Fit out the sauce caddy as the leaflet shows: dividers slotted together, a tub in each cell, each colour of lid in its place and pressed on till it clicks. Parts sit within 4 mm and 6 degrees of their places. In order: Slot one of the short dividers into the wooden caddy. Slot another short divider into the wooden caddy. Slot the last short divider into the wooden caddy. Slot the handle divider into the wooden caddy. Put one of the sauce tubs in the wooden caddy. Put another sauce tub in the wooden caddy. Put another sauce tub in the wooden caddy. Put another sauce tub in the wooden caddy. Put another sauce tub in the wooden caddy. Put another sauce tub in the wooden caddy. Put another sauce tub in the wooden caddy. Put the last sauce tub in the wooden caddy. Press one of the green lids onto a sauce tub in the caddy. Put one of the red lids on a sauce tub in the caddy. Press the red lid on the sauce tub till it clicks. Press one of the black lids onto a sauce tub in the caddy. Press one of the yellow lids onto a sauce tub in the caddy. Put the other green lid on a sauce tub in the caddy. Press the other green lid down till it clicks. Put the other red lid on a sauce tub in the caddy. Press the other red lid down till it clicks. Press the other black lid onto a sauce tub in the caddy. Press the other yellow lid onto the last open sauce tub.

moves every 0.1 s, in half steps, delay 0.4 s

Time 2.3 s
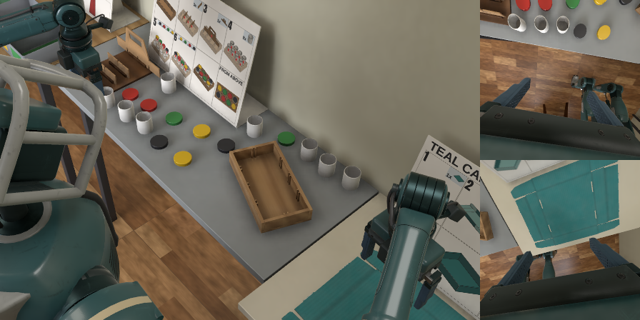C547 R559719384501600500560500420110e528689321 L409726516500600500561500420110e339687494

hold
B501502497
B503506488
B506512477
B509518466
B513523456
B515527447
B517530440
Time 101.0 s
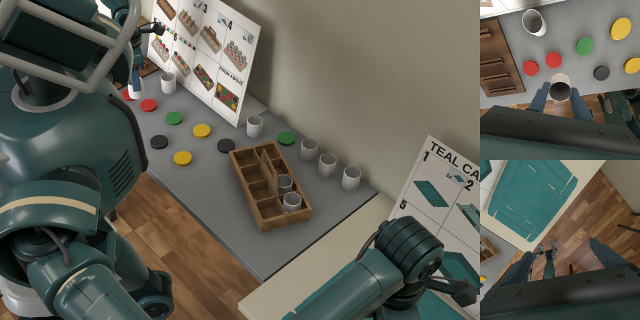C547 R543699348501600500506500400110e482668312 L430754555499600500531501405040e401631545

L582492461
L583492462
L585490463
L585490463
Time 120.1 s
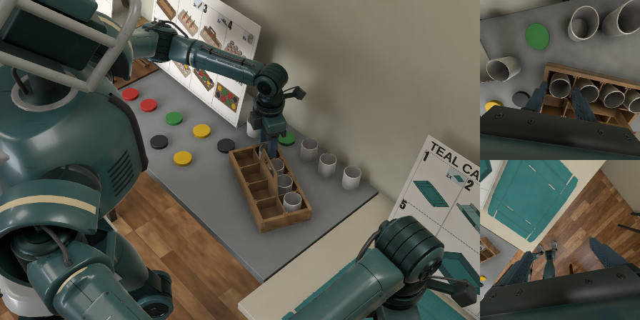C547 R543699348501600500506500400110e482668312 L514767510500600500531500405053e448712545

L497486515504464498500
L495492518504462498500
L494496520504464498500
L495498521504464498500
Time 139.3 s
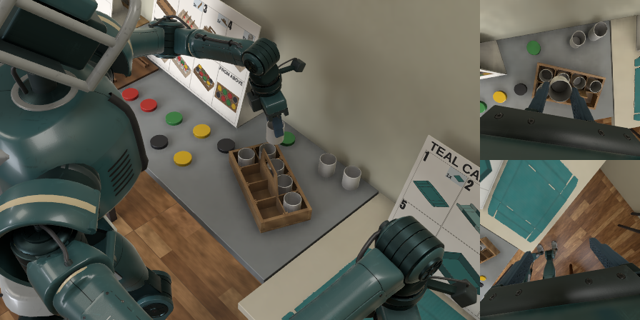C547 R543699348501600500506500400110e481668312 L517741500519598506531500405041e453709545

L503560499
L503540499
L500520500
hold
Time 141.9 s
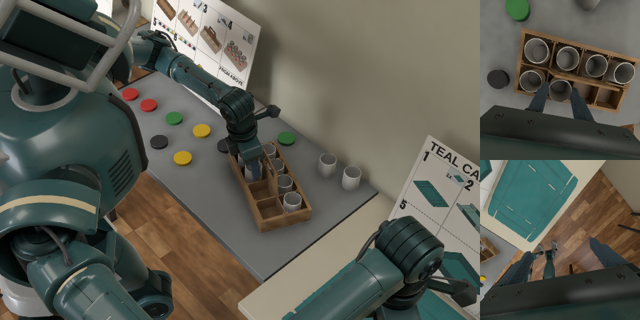C547 R543699348501600500506500400110e482668312 L505767492519598506532500405041e443717544

L500510500
L500510500
L500510500
L500500500
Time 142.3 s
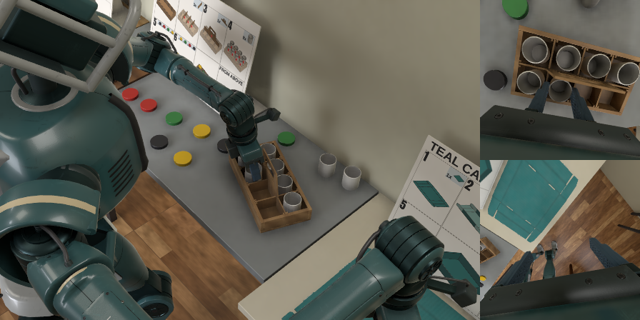C547 R543699348501600500506500400110e482668312 L505769492519598506532500405041e443718543

hold
hold
hold
hold
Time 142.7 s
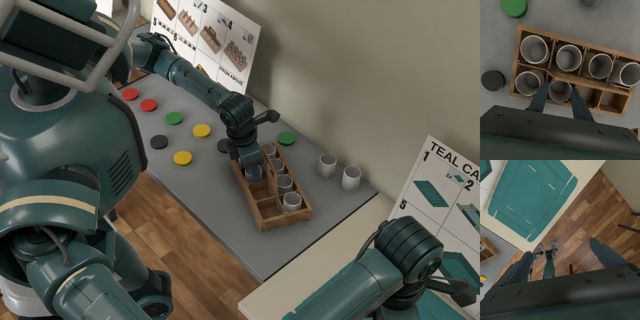C547 R543699347501600500506500400110e482668312 L505771492519598506532500405041e442718543

hold
L500500500500500500514
L500500500500500500506
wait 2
L500496500
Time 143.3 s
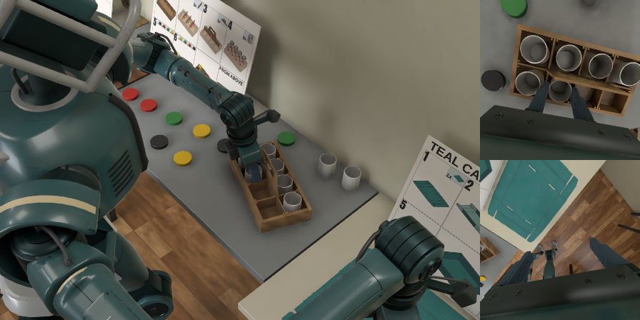C547 R543699348501600500506500400110e482668312 L505771492519598506532500405041e443718543

L500484500
L500466500
L500444500
L503426499
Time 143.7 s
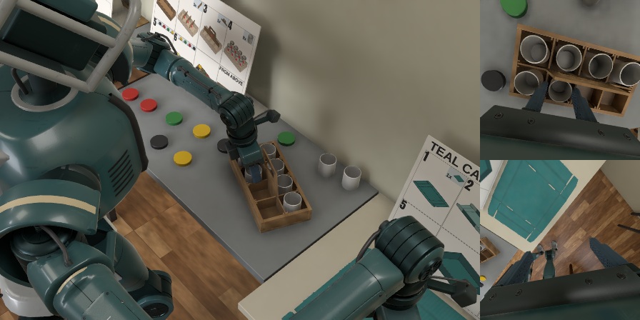C547 R543699348501600500506500400110e482668312 L505771492519598506532500405047e442718543

L511418502
L524424507
L553456511
L578490517499500502511
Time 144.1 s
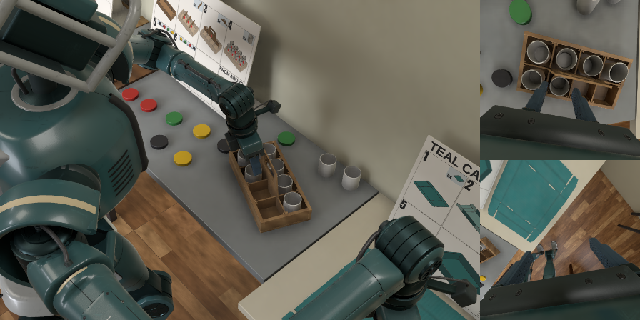C547 R543699348501600500506500400110e482668312 L505762492519598506532500405047e444716544

L591504518
L591506518
L592508521
L594510522
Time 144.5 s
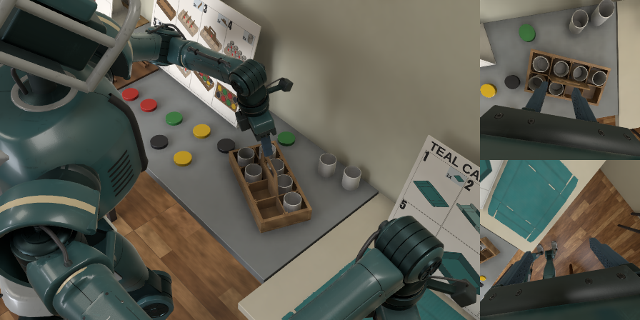C547 R543699348501600500506500400110e482668312 L513749494519598506532500405047e450713543

L595516521
L586524519
L565544515
L540558508501502498500
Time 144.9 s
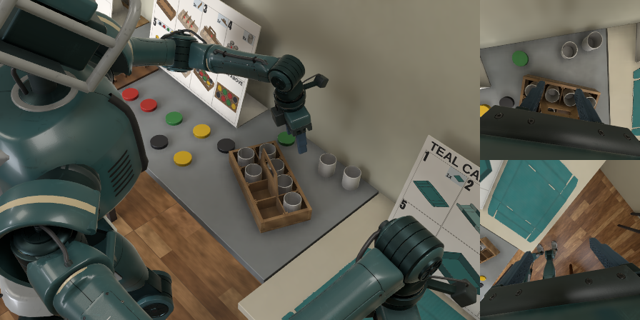C547 R543699348501600500506500400110e482668312 L533750498518598506532500405058e461713537

L521556505
L511540502
L503522499
hold
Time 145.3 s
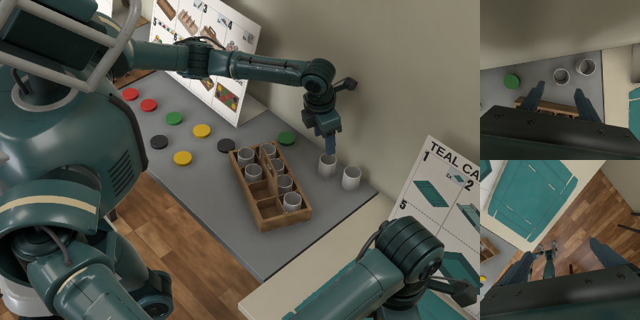C547 R543699348501600500506500400110e482668312 L549757502518598505532500405058e471713529

hold
hold
L502506501
L503512499
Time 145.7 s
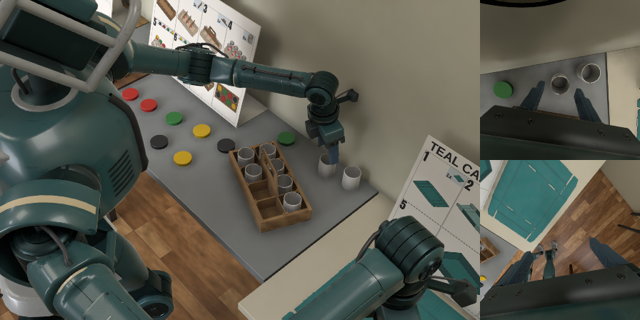C547 R543699348501600500506500400110e482668312 L551764502518598506531500405058e471715526

L503518499500498500500
L503522499
L503524499
L501524498
L500520500e501500498
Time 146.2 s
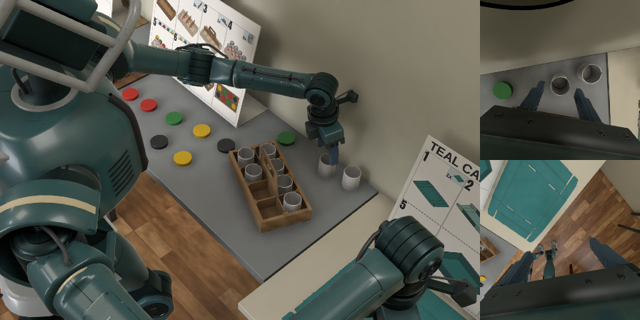C547 R543699348501600500506500400110e482668312 L552765502518598506531500405058e471715526

L500514500
L502506501
hold
hold
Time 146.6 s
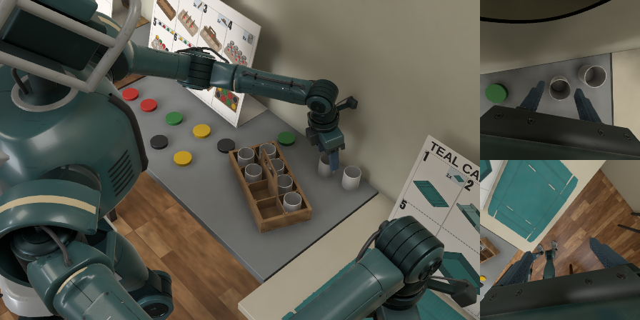C547 R543699348501600500506500400110e482668312 L552770502518598506532500405058e471717524

L500500500500500500479
hold
hold
hold
